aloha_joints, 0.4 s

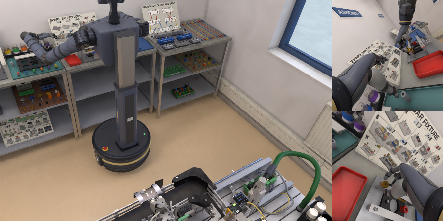R joints 84 -1 -102 87 -133 81 -81, 528 115 91, 0 0 -100, 100 -4 0, 15, tips 7 26 125, 24 67 126, 7 45 69, -10 42 61, -21 41 56. L joints 38 39 -6 63 102 -91 -76, 581 328 143, 15 -48 -86, -25 83 -50, 96, tips 15 12 123, 21 -106 124, 4 -106 125, -13 -107 122, -28 -104 102. Torso joints 732. Base. Camera -1597 701 1247, 61 -45 -65, -53 -84 8
[0.670, 0.687, -0.102, 1.098, 1.778, -1.594, -1.331, 1.00, 0.015, 0.012, 0.123, 0.021, -0.106, 0.124, 0.004, -0.106, 0.125, -0.013, -0.107, 0.122, -0.028, -0.104, 0.102, 1.466, -0.022, -1.783, 1.513, -2.326, 1.415, -1.419, 0.16, 0.007, 0.026, 0.125, 0.024, 0.067, 0.126, 0.007, 0.045, 0.069, -0.010, 0.042, 0.061, -0.021, 0.041, 0.056, 0.732, 0.000, 0.000, 0.000]

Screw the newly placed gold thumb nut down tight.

[0.671, 0.687, -0.103, 1.098, 1.777, -1.594, -1.331, 1.00, 0.015, 0.012, 0.123, 0.021, -0.106, 0.124, 0.004, -0.106, 0.125, -0.013, -0.107, 0.122, -0.028, -0.104, 0.102, 1.466, -0.022, -1.784, 1.512, -2.325, 1.415, -1.419, 0.00, 0.006, 0.041, 0.124, 0.026, 0.051, 0.124, 0.006, 0.045, 0.069, -0.010, 0.042, 0.061, -0.021, 0.041, 0.056, 0.732, 0.000, 0.000, 0.000]
